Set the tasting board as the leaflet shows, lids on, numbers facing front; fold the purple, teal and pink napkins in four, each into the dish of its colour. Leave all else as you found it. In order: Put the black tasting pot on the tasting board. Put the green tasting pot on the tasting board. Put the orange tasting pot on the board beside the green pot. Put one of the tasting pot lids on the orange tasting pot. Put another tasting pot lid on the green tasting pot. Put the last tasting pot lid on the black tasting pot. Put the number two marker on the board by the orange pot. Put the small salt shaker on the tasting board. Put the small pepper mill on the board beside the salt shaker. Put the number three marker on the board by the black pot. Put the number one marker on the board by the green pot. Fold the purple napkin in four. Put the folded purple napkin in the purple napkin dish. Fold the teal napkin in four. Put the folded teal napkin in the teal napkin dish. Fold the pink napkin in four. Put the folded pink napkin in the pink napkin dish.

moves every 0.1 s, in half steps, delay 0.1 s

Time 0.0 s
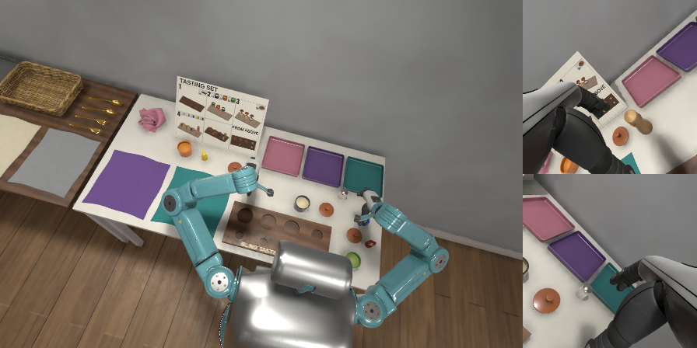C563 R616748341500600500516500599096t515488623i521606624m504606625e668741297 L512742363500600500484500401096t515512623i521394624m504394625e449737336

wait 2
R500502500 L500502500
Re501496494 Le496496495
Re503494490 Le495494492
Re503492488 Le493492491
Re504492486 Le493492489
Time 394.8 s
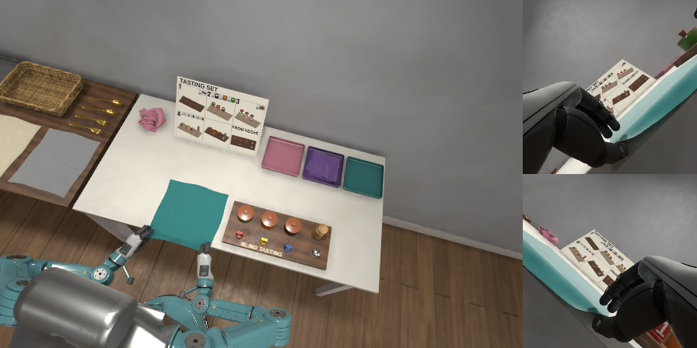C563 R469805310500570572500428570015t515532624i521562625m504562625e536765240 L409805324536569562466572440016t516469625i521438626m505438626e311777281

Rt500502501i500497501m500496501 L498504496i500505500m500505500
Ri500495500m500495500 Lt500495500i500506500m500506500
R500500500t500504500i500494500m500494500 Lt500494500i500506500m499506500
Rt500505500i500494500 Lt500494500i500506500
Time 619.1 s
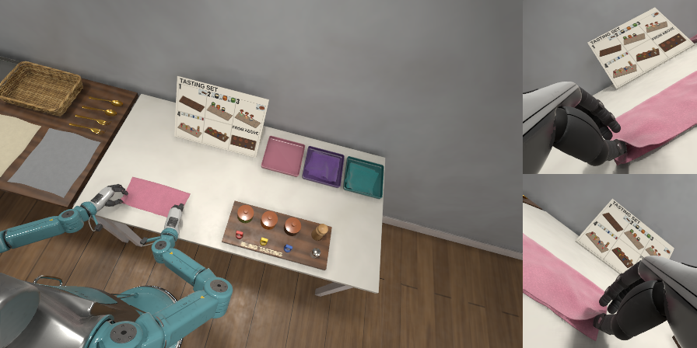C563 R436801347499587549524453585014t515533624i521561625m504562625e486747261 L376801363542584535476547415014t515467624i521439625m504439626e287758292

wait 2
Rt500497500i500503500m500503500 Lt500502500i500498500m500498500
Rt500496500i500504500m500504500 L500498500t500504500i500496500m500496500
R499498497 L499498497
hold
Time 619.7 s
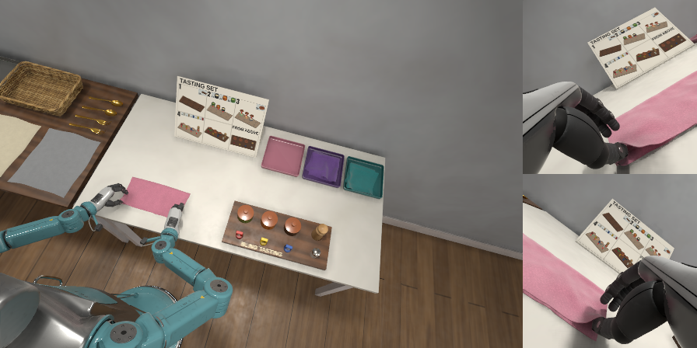C563 R436801347499587549524453585022t515528624i521565625m504566625e486747261 L376801363542584535476547415021t515471625i521435625m504435626e287758292

hold
hold
hold
R496500491498500499500 L496500491497500501500
R493498480497500501500 L493498480
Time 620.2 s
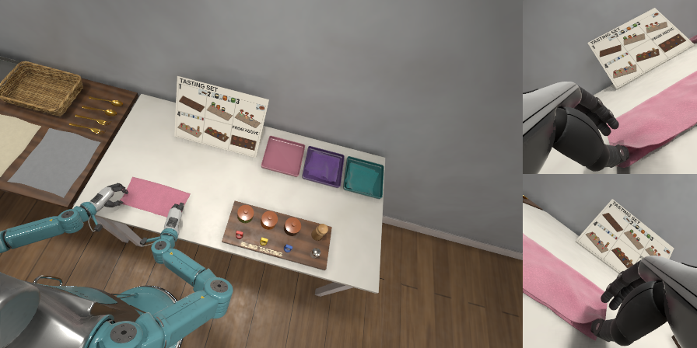C563 R436801346499587549524453585026t515527624i521567625m504567625e486747261 L376801363542584535476547415026t515474625i521433625m504432626e287758292

R492498470497500501500 L491498472497500501500
R492496470496500502500i500501500 L492496470496500500500i500499500
R494490471492500502500 L494490471492500502500
R494480475489500503500t501498500i500502500m500502500 L494478475491500504500t500502500i500498500m500499500
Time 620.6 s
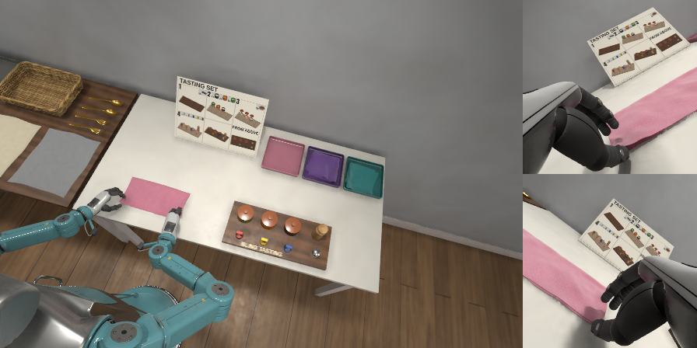C563 R434800340498589546524456586026t515527624i521568625m504567625e487747258 L374800357541585532476544413027t515474625i521433625m504432626e284757290

R494466483486500504500i500501500e517476507 L495464481485500505500e479468527
R495458485484500504500i500501500 L496458484483500506500
R497464489485500503500t500499500 L496464491485500505500m500499500
R498476492489500503500 L498478492489502503500
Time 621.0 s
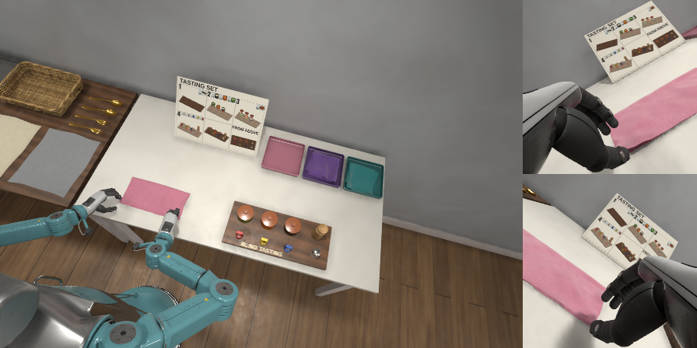C563 R433793336496593537525465590029t515525624i521569625m504569625e490743259 L373793352538589523475534409030t514476625i521431625m504431626e280752294

R499488497 L499488497
hold
hold
L500500500
hold
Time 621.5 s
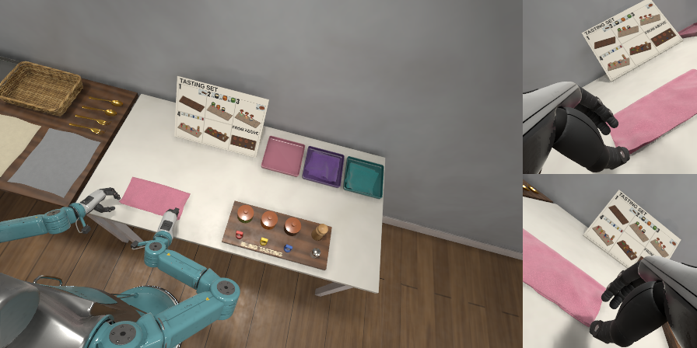C563 R433791335495594534526469591030t515525624i521569625m504569625e491741260 L373791352538590520474531409030t514476625i521431625m504431626e279749296

R499500502500498500500t500499500i500501500m500501500 L498500499i500499500
R498498503498494499500
R496498507497490498500t500496500i500504500m500504500 L493498500501498498500t501502500i500498500m500498500
R492498514497484498500 L488496500
R489498519495476497500t500495500i500505500m500505500 L484496500504500498500t500505500i500496500m500495500
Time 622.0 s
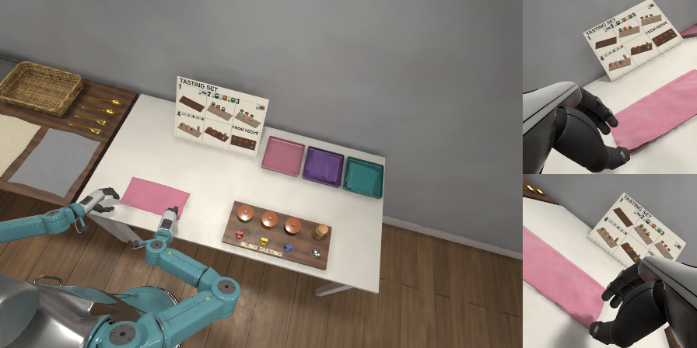C563 R432791336494595532520470593034t515523624i521571625m504572625e492740260 L372791352538590521475531408032t515476625i521430625m504430626e278749295

R487496522493470496500t500494500i500505500m500505500 L481496500504500498500t500504500
R485496526491466495500 L479496499504500498500t500504500i500496500m500496500
R484496528491464495500t500493500i500507500m500507500e506462529 L478494498505498496500t500504500i500496500m500497500
R482494527491464495500t500496500i500504500m500504500e504460533 L477494500505498496500t500504500i500496500m500497500
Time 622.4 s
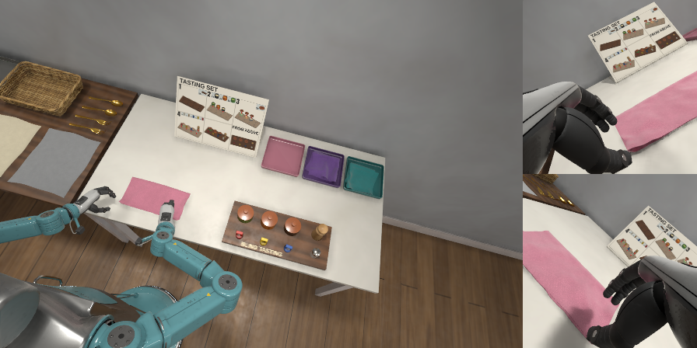C563 R429790341491596525498474597045t515517624i521577625m504577625e493736264 L368790352540589523476534409041t515481625i521425625m504425626e275748293

R483494525491464495500t500492500i500508500m500508500e501460533 L477494500504500498500t500504500i500496500m500496500
R483496525491464495500t500497500i500503500m500503500e496460535 L478496498504500498500t500504500i500497500
R484498528493464496500t500492500i500507500m500507500e491458539 L478496498505500496500t500505500i500496500m500495500
R482500527493464496500t500497500i500503500m500503500 L477494500505498496500
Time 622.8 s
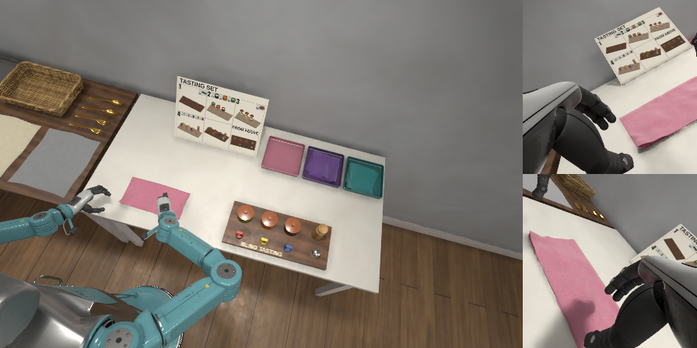C563 R425790346489598517472481594059t515510624i521584625m504584625e493727271 L363788352542587526477538410049t515485625i521421625m504421626e271746290

R482502527493464496500t500492500i500508500m500508500 L477496500505500496500t500505500i500495500m500495500
R480504526493464496500t500497500i500503500m500503500 L477496500503500495500
R479506524494464494500t500492500i500507500m500507500 L477498500504500498500t501505500i500495500m500495500
R478508522496466495500t500496500i500503500m500503500 L478500498504500498500
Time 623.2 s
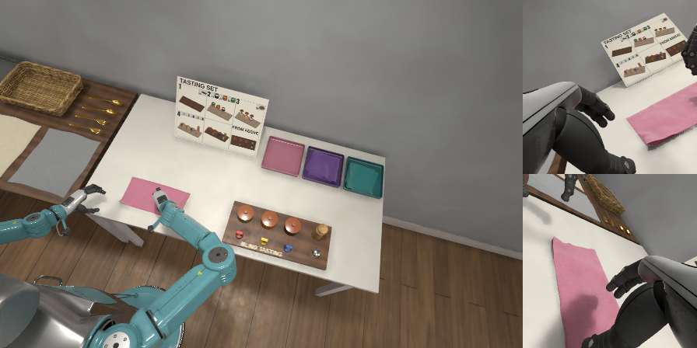C563 R421791351489599509447486584071t515504624i521590625m504590625e489717281 L358787352544585529479541411060t515490625i521416625m504416626e267743287

R485508521499472495500t500493500i500507500m500507500 L480500498504500498500t500505500i500495500m500495500
R491508520499478495500t500495500e467480529 L482500499
R488510521499476495500t500495500i500505500m501505500e478526510 L482500499502500497500t500505500i500495500m500496500
R480516518497468494500m501503500e476556505 L480500498505502496500m500497500
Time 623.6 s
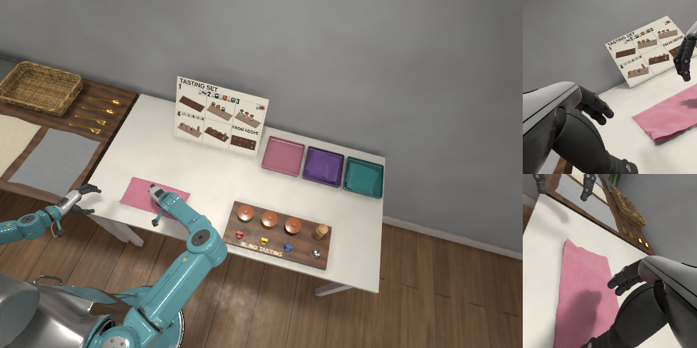C563 R418792356492599506431490572086t515496624i521597625m504597625e479707291 L354787351545584531479544412069t515495625i521411625m504411626e264742284

R476514521497464494500t500497500i500503500m500504500e466560506 L478500498t500505500i500495500m500495500
R476516521499462495500m500503500e456556511 L478502498504500498500
R480516523499462495500t500497500i500503500m500503500 L479500499504500498500t500505500i500495500m500495500
R480518523499464495500m500502500 L480502498504502498500
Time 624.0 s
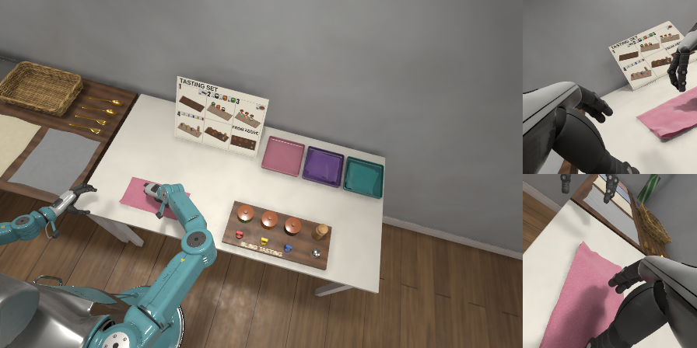C563 R413795360495600503415494552093t515493624i521601625m504601625e473719292 L350787351547582533480547414080t515500625i521406625m504406626e261740281

R479518520499466495500t501497500i500502500m500503500 L483500497t500504500i500496500m500496500e489488491
R480518518499470495500 L485500498501500498500e491490495
R486518515500478496500i500501500 L487500499502500497500t500502500i500498500m500497500e493494491
R491520511500486496500 L482502499504500498500
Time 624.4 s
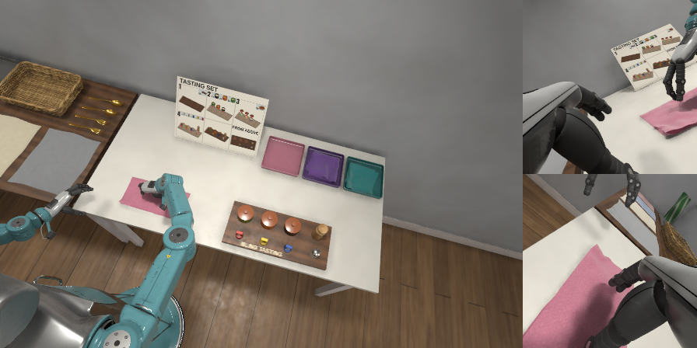C563 R409799364498600500405498531096t515489623i521602625m504604625e457726296 L346787351549580534480548415089t515505625i521401625m504402626e259738278

R497522505500492496500 L485500498
R499522502501496498500 L492500498501500498500
R501516503 L500500500
hold
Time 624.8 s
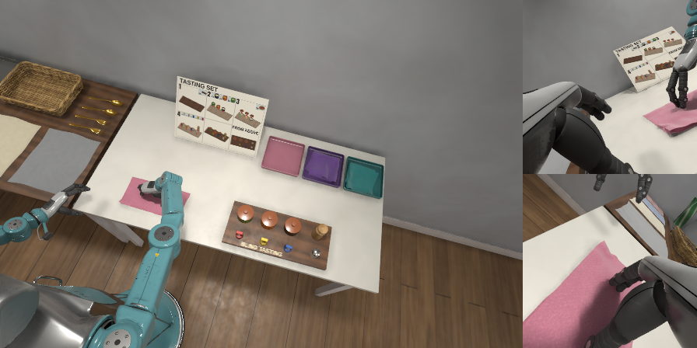C563 R408803365499600500403499525096t516489623i521604625m504604625e445728298 L344787350550579535480550416090t515506625i521400625m504400626e258737276

R500502500
hold
hold
R500502500
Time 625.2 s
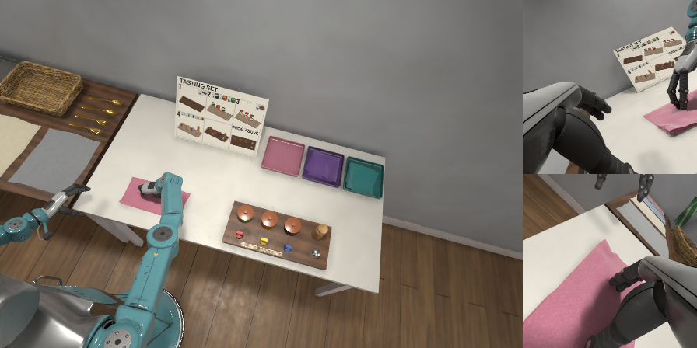C563 R408804365499600501403499526096t516490623i521604625m504604625e443729298 L344787350550579535480550416090t515506625i521400625m504400626e258737276

R500504500
R500506500501500503500
R500506500
Rt499500500
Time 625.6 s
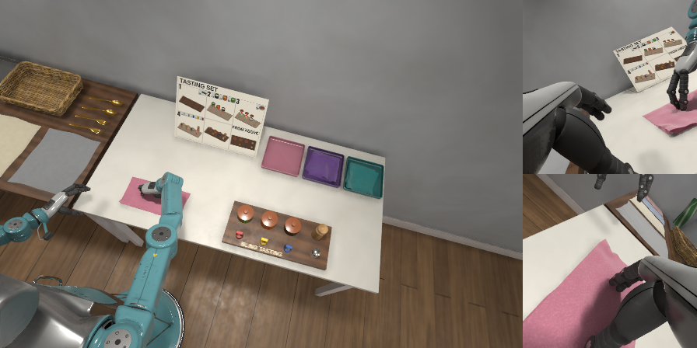C563 R408804365498600501403498526096t516489623i521604625m504604625e442729298 L344787350550579535480550416090t515506625i521400625m504400626e258737276

hold
R502506501500502500500m500501500
R502506501500506500500
R502504501500512500500t499502501
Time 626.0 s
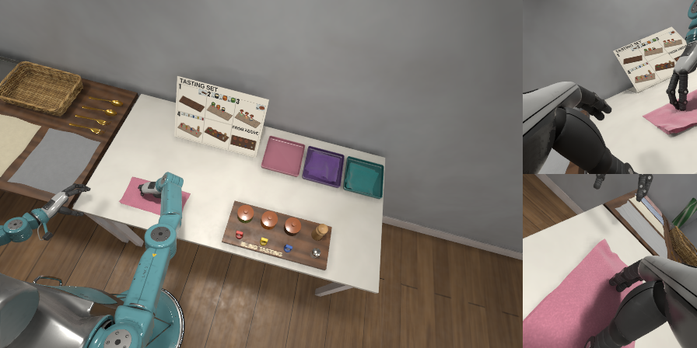C563 R408804366498600501404498527096t516488623i521604625m504604625e442729298 L344787350550579535480550416090t515506625i521400625m504400626e258737276

R503504499500516500500
R500504500500520500500
R500504500500524500500t501503500m499499500
R500504500499528502500t502503500
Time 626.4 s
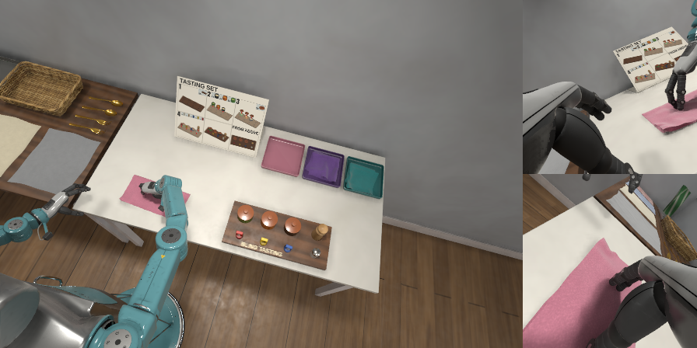C563 R408804366499600501408498538096t513489623i521604625m505605625e450729297 L344787350550579535480550416090t515506625i521400625m504400626e258737276

R500504500499530502500
R500504500499528502500t503502501e528484500
R500504500500528500500t503501501
R501504503500528500500t503500500
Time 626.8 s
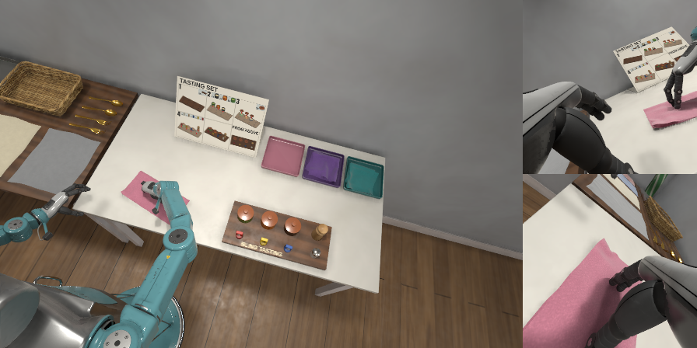C563 R408804366498600501417498556096t514490623i521604625m504605625e457727296 L344787350550579535480550416090t515506625i521400625m504400626e258737276

R499504502500528500500t502498499m500499501
R500504500500530500500t501496498
R500504500499530502500
R500504500499528502500t500498500m500498500e495474509
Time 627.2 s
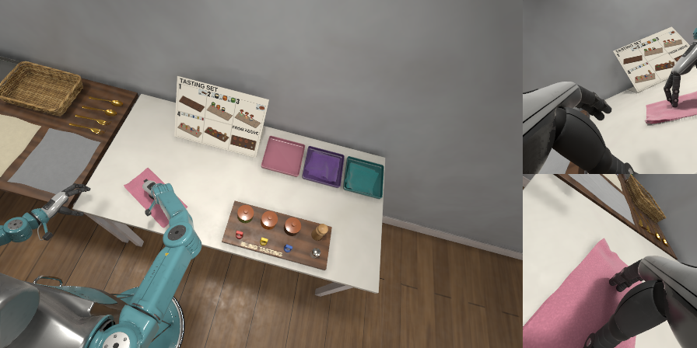C563 R408804367499600502430498572096t516488622i521604625m504605625e459721297 L344787350550579535480550416090t515506625i521400625m504400626e258737276

R500504500498528499500t499502502e493478508
R501504498498528499500e494484506
R499504497498528499500t500503502e502500501
R498504499500528500500t501503501
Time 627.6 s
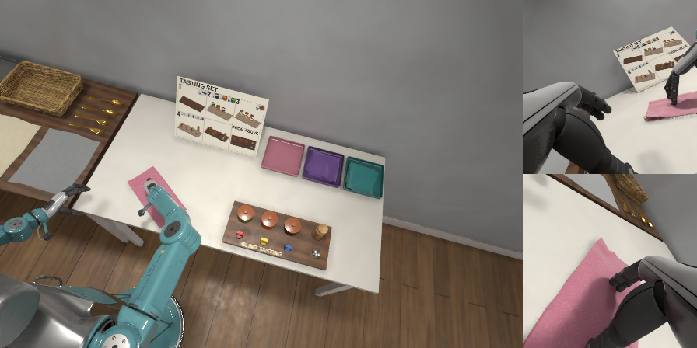C563 R408804367499600502444498583096t514487623i521604625m504604625e458716299 L344787350550579535480550416090t515506625i521400625m504400626e258738276

R498504499500530500500t501503501m499499501
R498504499500530500500
R499504497500528500500t502503501
R500506496500528500500
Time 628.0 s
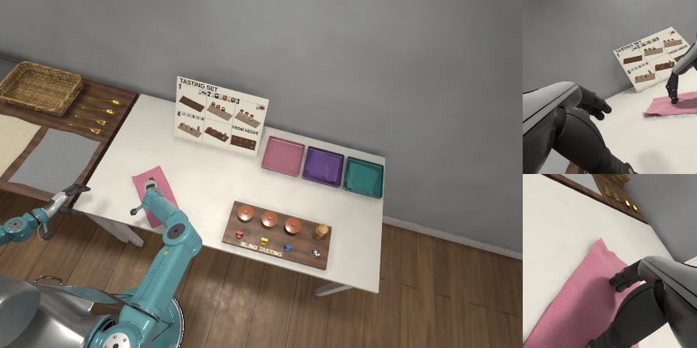C563 R407804367500600502464498593096t514489623i521604625m504604626e460719298 L344787350550579535480550416090t515506625i521400625m504400626e258737276

R500506496500530500500m500499500
R497504494499530502500
R497504494502528501500
R496506491502528501500
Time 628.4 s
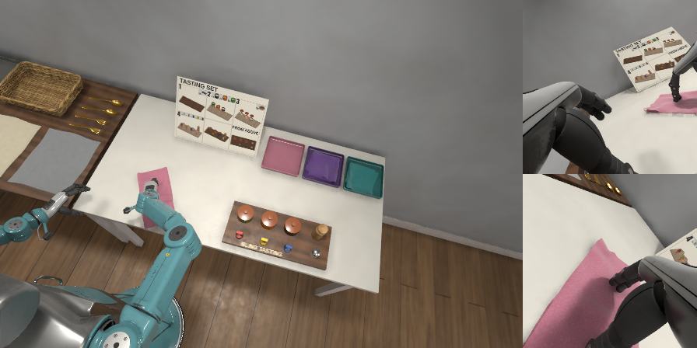C563 R407804366500600502484498599096t515490624i521604625m504604626e460722297 L344787350550579535480550416090t515506625i521400625m504400626e258737276

R497506489500528500500
R495506488500528500500t503500501m500501500
R495506485500528500500
R494506483500528500500
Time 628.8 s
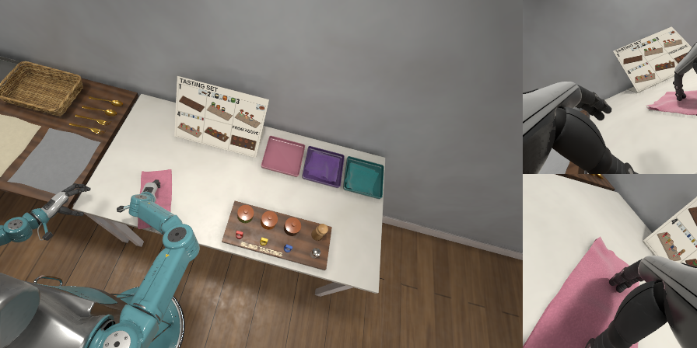C563 R407804364500600502504498600096t515490624i521604625m504604626e458725297 L344787350550579535480550416090t515506625i521400625m504400626e258737276

R496504484500526500500
R495504481500520500500m500499500
R493504480500514500500
R495504476500510500500e498502499
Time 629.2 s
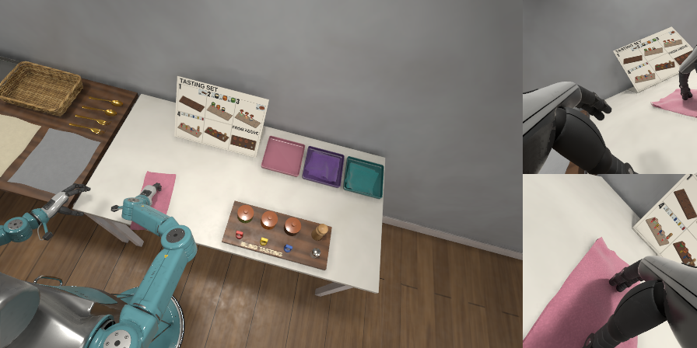C563 R406804361500600502520498598096t516490623i521604625m504605625e456727296 L344787350550579535480550416090t515506625i521400625m504400626e258738276

R495504474e503500499
R495504474500504500500e504502498
R494504478t499499500
R498506487
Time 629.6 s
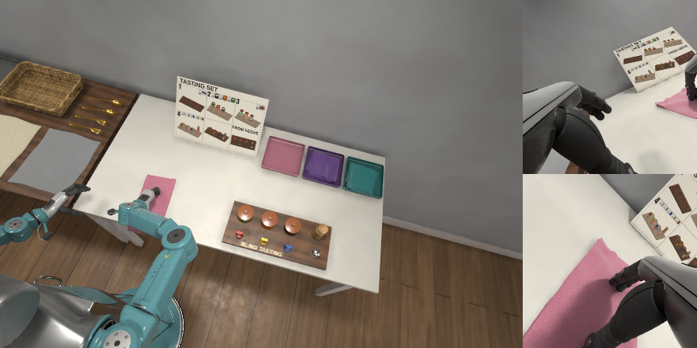C563 R405804356500600502524498597096t517491624i521604625m504605625e457727296 L344787350550579535480550416090t515506625i521400625m504400626e258737276

Rt499499499
hold
Rt499500499
Rt501499499
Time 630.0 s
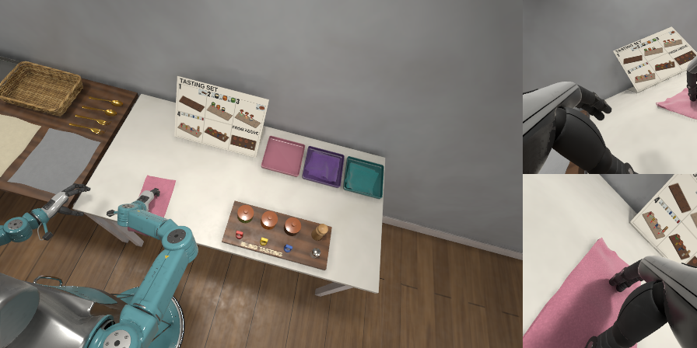C563 R405804355500600502525498597096t516490623i521604625m504605625e457727296 L344787350550579535480550416090t515506625i521400625m504400626e258737276

Rt500499499m500499500
Rt499499499
hold
Rt503499500
Rt501500500
R500504496t503500500
R499504490t501501500
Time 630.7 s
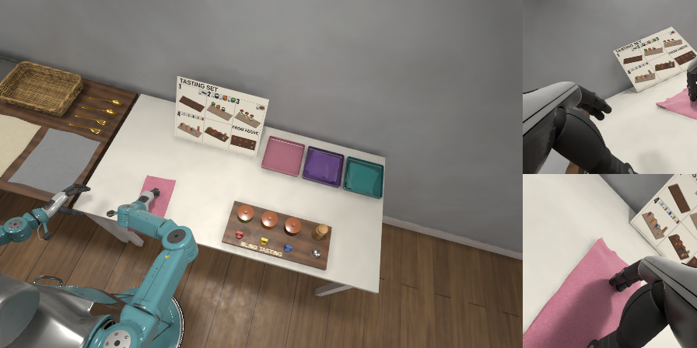C563 R405805355500600503524497597096t517488622i521604625m504605625e457728296 L344787350550579535480550416090t515506625i521400625m504400626e258737276

R498504487t502501501
R498504487t499501501m500498501
R499504490t501501501
R500504493t500501500
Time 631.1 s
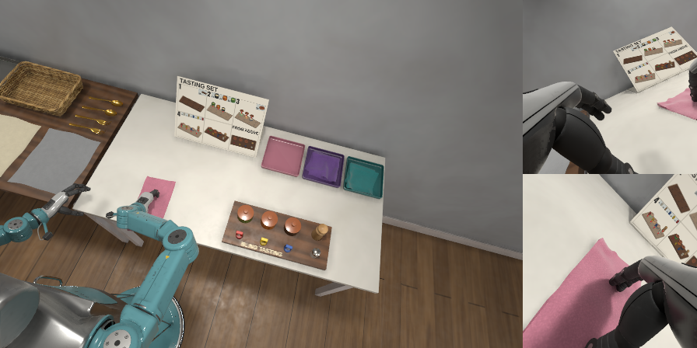C563 R404805353500600503524497597096t518489622i521604625m504605625e458728295 L344787350550579535480550416090t515506625i521400625m504400626e258737276

Rt501500500
Rt502500500m500498500
Rt501500500
hold
Rt501500500m500498500
hold
Rt500500501
R501500498 L503502495
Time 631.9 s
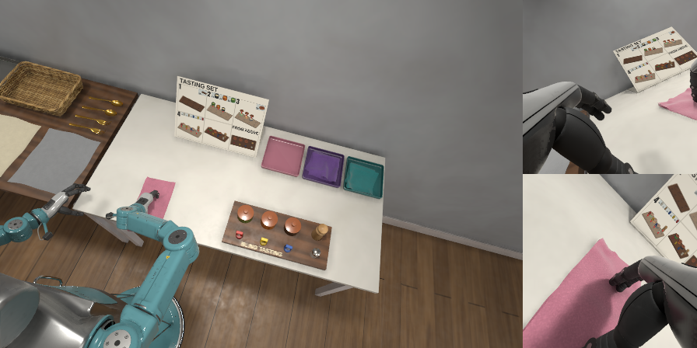C563 R404805353500600503525497597096t520489622i521604625m504604625e458728295 L344787350550579535480550416090t515506625i521400625m504400626e258737276

R501494498t501500500 L509506489502498501500
R499484497m500500501 L519512479503498499500
R499474497t499501500i500499500m499500500 L528516468505496499500
R504472489508498502500t498500501i499500500m500501500 L533518464505496499500
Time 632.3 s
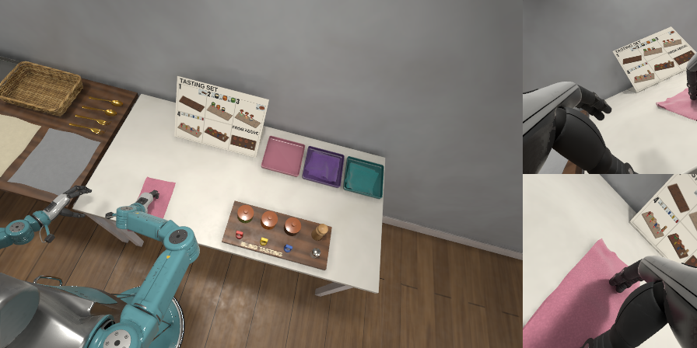C563 R404803352500600502525498597096t520490623i521604625m504603625e458727295 L346789348550579536481551416090t515506625i521400625m504400626e259740275

R511474474516496505500t497502501i500499500m500499499 L535516468505496499500t500501500
R516482458523494509500t496500501i500501500m500501500e555500477 L537516473
R518488450527492514500t497501500i500499500m500499500e561508468 L536514475503500499500
R518492446530492516500m500501500e561518459 L532514477503500499500
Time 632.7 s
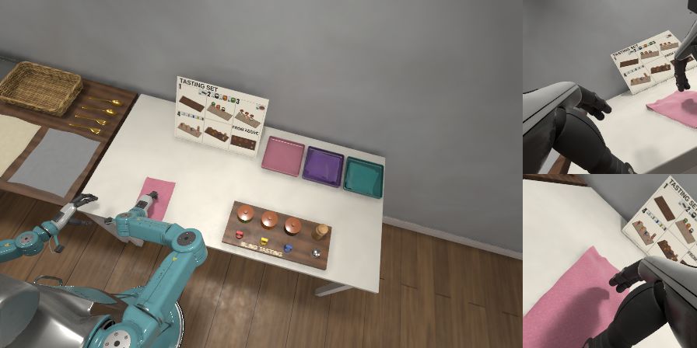C563 R406798348497599512522489597096t517490624i521603625m504603625e466726293 L353792342550577540484554417091t515506625i521400625m504400626e264748269

R519494444531492514500m500499500e556524452 L531512479504500498500i500499500
R517494443531490514500e551526449 L533512480504502498500
R518494446531490514500e548526447 L533512480
R518496446531490514500t500501500e543528447 L533514480503500499500
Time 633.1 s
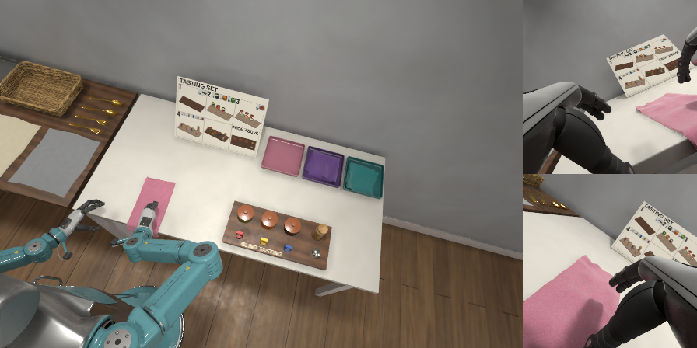C563 R410795337485593534518469593096t515491624i521602625m504603625e478730284 L360795337551575542484556419092t515507625i521400625m504400626e269754265

R519500448531492514500t500501501i500499501m500499500e537528445 L535514481505500499500
R516506454528492512500e527526451 L533516480504502498500
R513514461524492510500 L531516483505502496500
R510522471521494508500t500503501i500497501m500499500 L531518486506502497500e531522483
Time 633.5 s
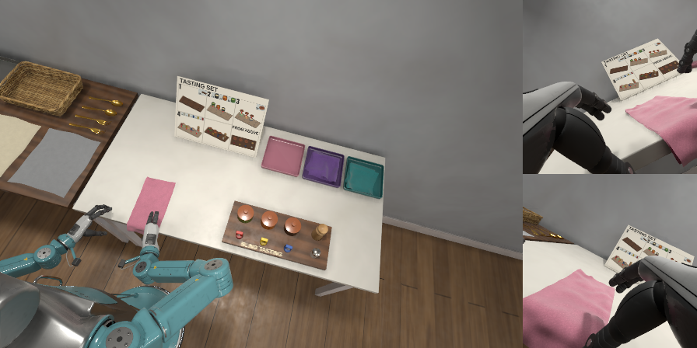C563 R413794327474582551517451586095t515492624i521602625m504602625e486735273 L368797333552574544484558421092t515507625i521399625m504400626e275760262

R510528478519496504500t499500500i500501500 L534522485506502497500i500501500e534524485
R507532483517496503500t500501500i500499500 L536524486508502495500t500498501i500502501e536522486
R508538486515496502500t500498499i500503499e493536468 L536526486509502496500t500501500i500501500
R507540488516496500500t500501500i500500499e490538466 L535526488509502496500t500499500i500501500
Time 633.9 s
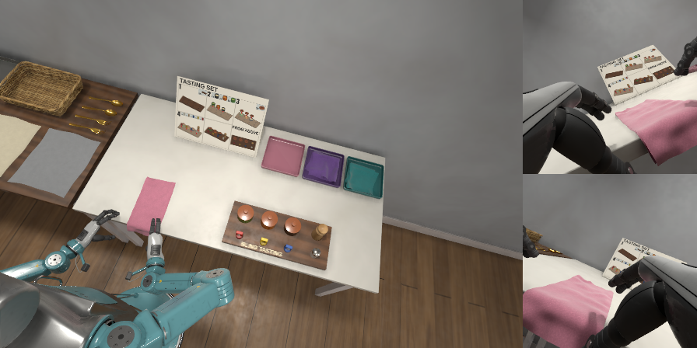C563 R415799323468572561516440579093t515493625i521601626m504601625e487741267 L375802330554570547485563424091t515506625i521400626m504400626e282764258

R507542488516498500500t500505501i500501500m500497500e485534477 L535526488510502494500t500495501i500504500m501501499
R505534491513498501500t500501500i500501499m500498500e483524490 L529522490508502495500t500489502i500506501m501503500
R504526493509498501500t500502500i500504499m500499500 L521516492505502496500t500490502i500506501
R503514495t500498499 L512508495t500504499i500496499m500499500
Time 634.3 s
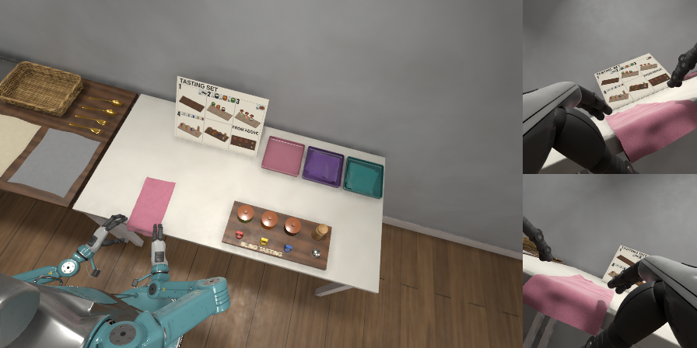C563 R416807320466565568514432572088t515496625i521599626m504599625e484748262 L382807328557565550486568428084t515502626i521404626m504402625e289768258

R501506498502500501500i500500499
Rt500499500i500497500
Li500498500
hold
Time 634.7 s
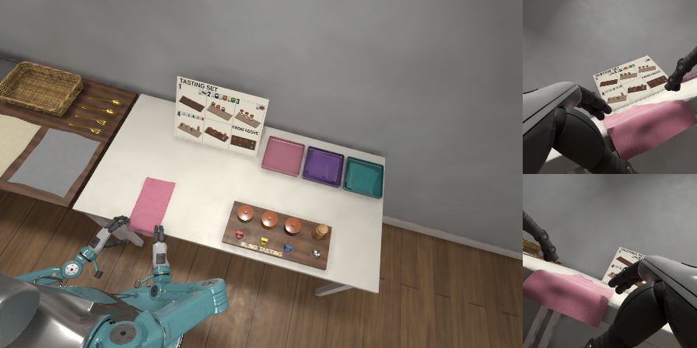C563 R417809320466563569514430570091t515494624i521600626m504599625e483749261 L384808327558564551486569429088t515504625i521401625m504401625e290769259

L500500500502500501500
R499500502503500499500 L502502501503500499500
R498502503505500499500 L503504502505500499500
R497506505511500497500 L502506504510500499500t500496501i500503501m500502500
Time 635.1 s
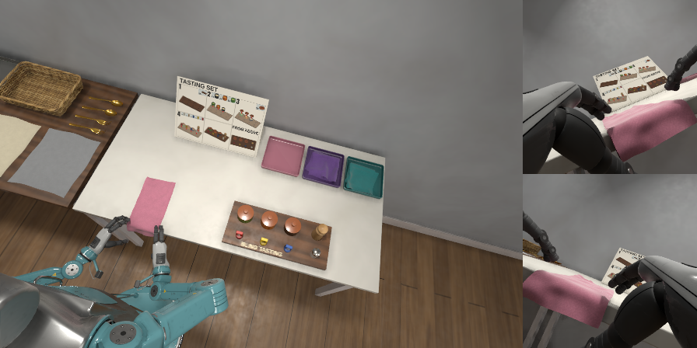C563 R416809320466563570514430570090t515494625i521599625m504599625e483749261 L384808327558563552486570430090t515506625i521400626m504401625e291769259

R498508508514500496500m500499500 L504510505514500496500t501500500i500500499m499500500
R497508510516500496500t500501500i500499500 L508512507518500497500t500497500i500502500m500501500
R496508511518500497500 L510512511518500497500t500500499i500500499
R497508517518500497500t500505501i500497501m500498500 L509510512516500496500t500498500i500501500m500502500
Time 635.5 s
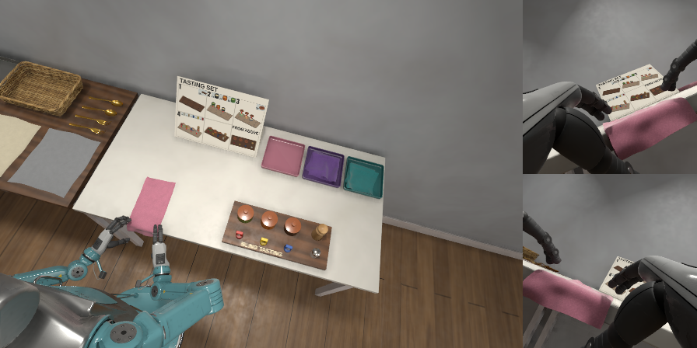C563 R416810322468556576512422562089t515495625i521598625m504599625e479752262 L385810329559556558487578438087t515503625i521402625m504402625e293769262

R498506522514500496500t499500500i501500500m500499500 L509506517514500496500t500502500m500501500
R501502526511500497500t500504500i500497500m500498500 L508504521511500497500t500501500
R504500525508500498500t500498499i500501499m500499500 L509502524508500498500
R502498524505500499500t500503500i500499500m500498500 L508498521505500499500t500499500
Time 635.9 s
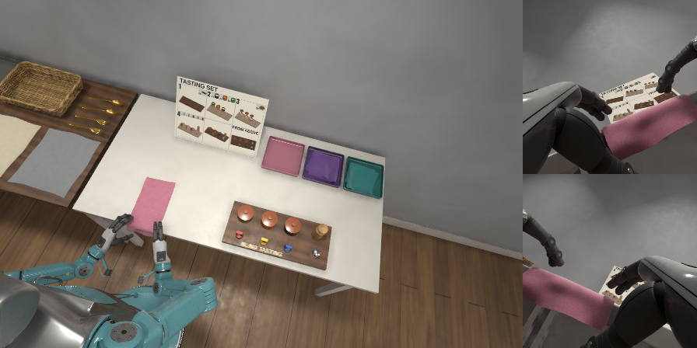C563 R416811327468548582510416553084t515498625i521596626m504597625e474755263 L387811333561548563490584446087t515504625i521403625m504403625e298771267

R503496523t500499500i500501500m500499500 L505496519t500501500
R504494521 L501494517502500501500t500497501i500503501m500502500
R503494518e497492512 L501494517t500501500i500501500m500500499
R501494517m500501500e497494512 L503494515t500497500i500502500m500501500
